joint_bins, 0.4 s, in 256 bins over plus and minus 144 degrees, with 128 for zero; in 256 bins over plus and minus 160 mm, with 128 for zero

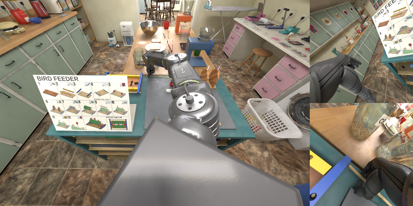R joints 65 66 -82 44 76 -57 47, 484 -654 3, -14 23 -96, 43 -86 -27, 8, tips 14 25 90, 14 54 92, 5 36 62, -9 34 55, -18 33 50. L joints 93 62 -97 125 43 -55 65, 532 171 186, 25 -6 -97, -93 25 -26, 81, tips 13 10 103, 18 -89 104, 3 -90 105, -11 -90 102, -24 -88 86. Torso joints 748. Base. Head -60 52. Camera 91 -66 551, 31 -53 -79, -87 -50 0

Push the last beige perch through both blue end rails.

129 127 127 130 123 129 133 22 128 128 128 128 127 127 128 128 128 128 128 128 128 128 128 128 128 128 128 128 128 128 255 128 128 128 128 128 128 128 128 128 128 128 128 128 128 128 128 128 128 128 128 128
